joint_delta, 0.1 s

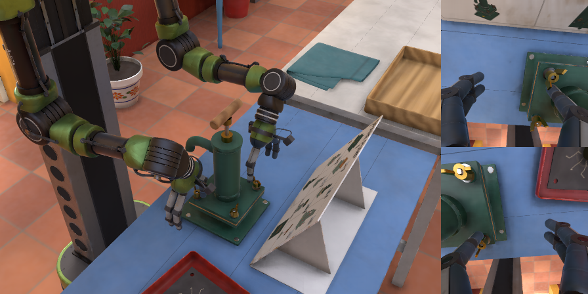R joints -5 -7 105 40 -93 99, 419 -122 865, 0 0 -100, -1 -100 0, 103, tips 0 -62 145, 12 58 147, -12 58 147. L joints -4 5 93 40 -93 98, 495 118 865, 0 0 -100, -1 -100 0, 103, tips 0 62 145, 12 -58 147, -12 -58 147. Torso joints 710. Base. Camera 928 -741 1737, -42 64 -64, 84 54 -1

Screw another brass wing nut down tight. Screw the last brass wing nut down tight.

R528473527500482479497t500504501i500500499m500500500 L524526469500487478497t500497501i500499500m500500500 B500500500
